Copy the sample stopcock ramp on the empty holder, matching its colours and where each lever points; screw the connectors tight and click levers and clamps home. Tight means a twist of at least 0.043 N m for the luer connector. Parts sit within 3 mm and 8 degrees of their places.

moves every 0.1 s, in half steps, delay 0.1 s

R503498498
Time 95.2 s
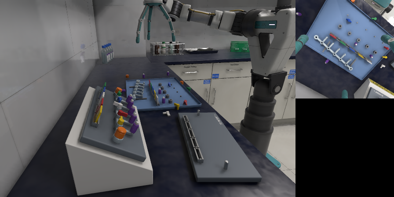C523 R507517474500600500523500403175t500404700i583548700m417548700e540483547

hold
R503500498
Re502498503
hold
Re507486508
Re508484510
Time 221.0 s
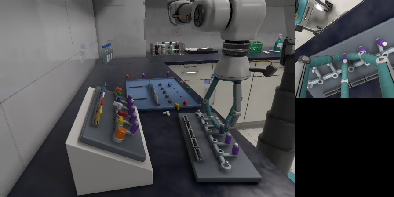C523 R554570362500600500409500459008t500490698i510505698m491505698e535488448

R503498501500652500500
R502500499500654500500i480490491
R502500499500654500500
R502498499500654500500e508530507
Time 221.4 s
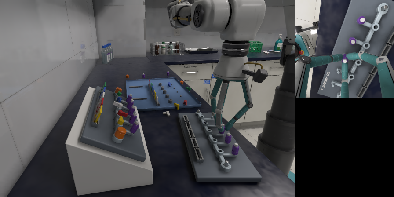C523 R554570362500600500407500537008t500490698i510505698m491505698e536491449

R503498501498654501500
R503498501498656501500
R503498501501656502500i479491491
R503498501500656500500
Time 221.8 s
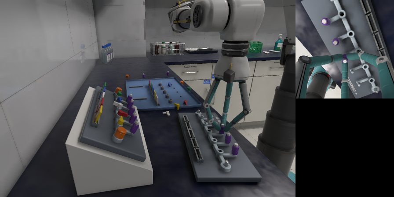C523 R554570362500600500463501593008t500490698i510505698m491505698e537496449

R504498500500654500500
R503498501500654500500
R503498501500654500500
R504498500500654500500
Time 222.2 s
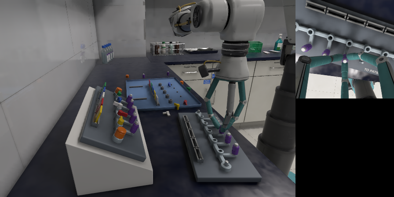C523 R554570362500600500543500590008t500490698i510505698m491505698e539500450

R504498500501642502500
R504498500501622502500
R503498501500604500500
R503498501500594500500e513526502
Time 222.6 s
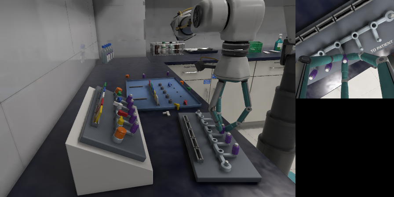C523 R554570362500600500593500538008t500490698i510505698m491506698e541504450

R503498501500590500500
R503498501500588500500t500513495i478493491m518487491
R503498501500586500500
R503498501500586500500i477495491m516485491
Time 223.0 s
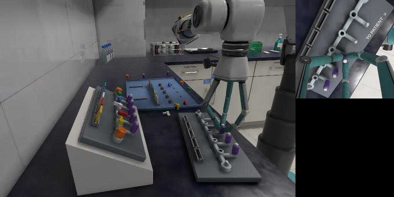C523 R554570362500600500600500491008t500490698i511503698m492507698e543508450

R503498501500586500500
R504498500500586500500i477496492m515482492
R504498500501586502500
R504498500500586500500i476498492m513481492
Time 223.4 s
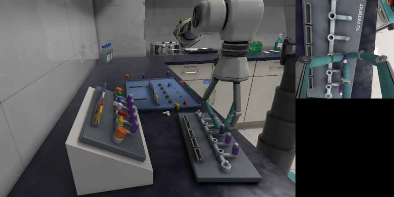C523 R554570362500600500585500448008t500490698i510502698m493509698e544511450

R502498499500586500500t500510497i481502494m511481493
R502498499500586500500t500512496i478503493m512478492
R501498497501586502500t500510496i481506494m510478492
R501500497501586502500t501509498i484507496m508480494
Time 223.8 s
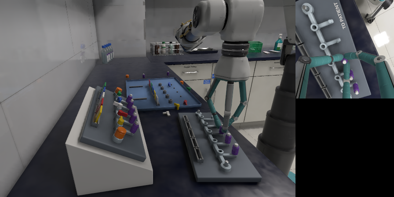C523 R554570362500600500554500416007t500490698i508499697m493510699e547514449

R501500497500572500500t501510497i482507495m509477493
Rt501512496i481506494m510475491
Rt501514495i480507494m510474491
Rt501514495
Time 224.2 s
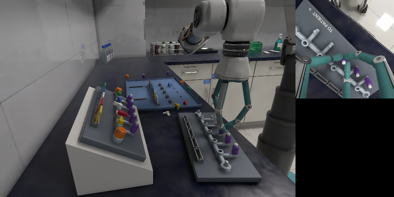C523 R554570362501600500521500402006t500490698i506499697m494510698e549516449

R496498500501504502500t501514495i482507495
hold
hold
hold
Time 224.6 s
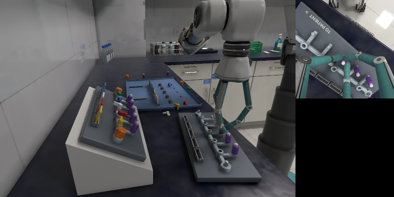C523 R555570362501600500519500402005t500490698i505501697m494510698e549517449

R496500500499474503500t500510496i489501496m509484494
R496500500499452503500t500503499i496501499m502495499
R496500500501452502500t500499500i500501500m499500500
R496500500500468500500t500499500i500501500m499500500
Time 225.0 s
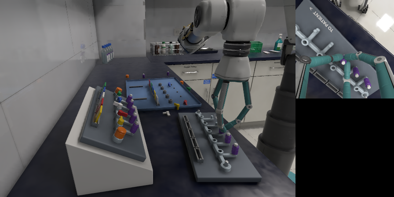C523 R554570362500600500534500406008t500489699i507501697m494511698e547515449

R497500499t500498500i500501500m498500500
Rt500498500i500501500m497500500
Rt500494500i505505500m493501500
Rt500493501i508508501m491501501
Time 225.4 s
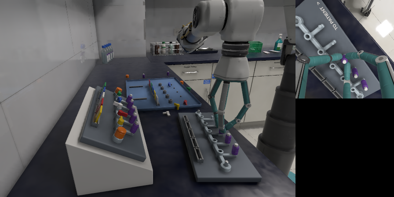C523 R554570362500600500540500408015t500485699i511504698m490512698e547515449

Ri508508501m493500501
Ri504504501
R503494501501498502500t500499500i501501501m498499500
R498478513501496502500
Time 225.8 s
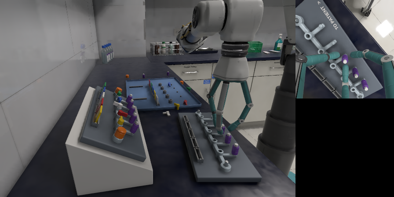C523 R553570362500600500540500409028t500480700i518511699m483511699e547515449

R492460532500490500500t500501500i499499500m500498500
R478454572500478500500t500504499i496498499m504497499
R464460612500466500500t500509498i490494497m511494497e457466611
R453474645500456500500t500499500i500500501m500500501e455458646
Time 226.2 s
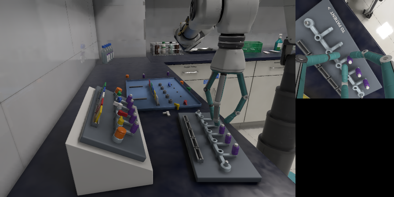C523 R551565370500600500549500413018t500484698i514508698m487508698e543512457

R446484663502452499500i503502501m496502501
R446490670502450499500t500495501
R445492673502448499500
R445492673502448499500
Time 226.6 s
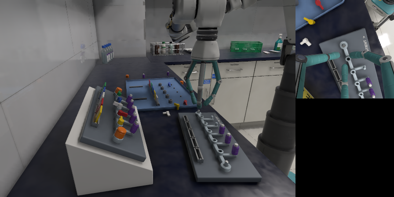C523 R542563395500600499570500428026t500481699i517510699m483510699e539505483

R445490673502448499500
R445490673502448499500
R442490672500448500500
R443492674501448502500
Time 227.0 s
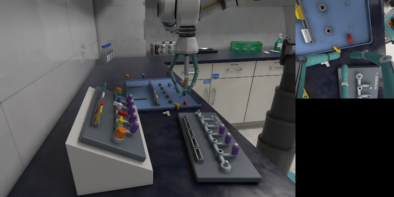C523 R532562422500600500587500450026t500481699i517510699m483510699e542495511

R442492672501448502500
R445490673503448501500
R444490671502446499500
R442490672502446499500
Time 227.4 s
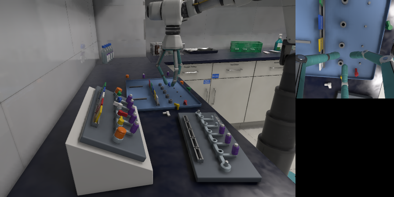C523 R523561449500600500597500476026t500481699i517510699m483510699e551481533

R442490672500446500500
R443490674501448502500
R443490674501448502500
R442490674501448502500
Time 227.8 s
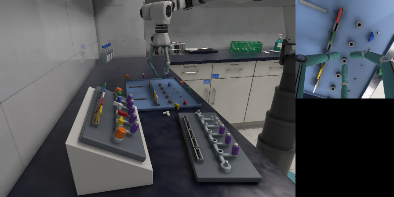C523 R514560476500600500600500504026t500481699i517510699m483510699e562464547

R441490673500448500500
R442490674500448500500
R441490673501448502500
R443492674501448502500
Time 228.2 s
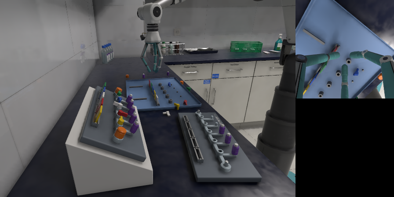C523 R504560502501600500595499531026t500481699i517510699m483510699e570451552

R444492671501448502500
R450496656501452502500
R457500636501458502500
R466510604501466502500
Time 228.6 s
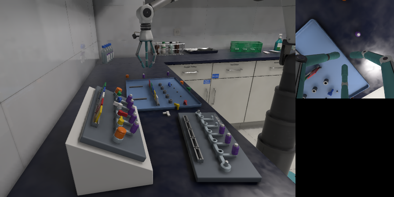C523 R496559527500600500584500554026t500481699i517510699m483510699e573447553

R476518573501476502500
R488518541
hold
R501504506
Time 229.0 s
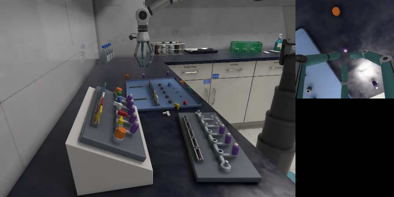C523 R492562537500600500578500562026t500481699i517510699m483510699e572449553

hold
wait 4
R503496498
hold
R503494498
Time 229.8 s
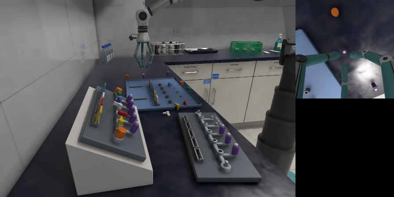C523 R492563537500600500578500563026t500481699i517510699m483510699e572449553

hold
R503496498
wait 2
R503516498
R503536498
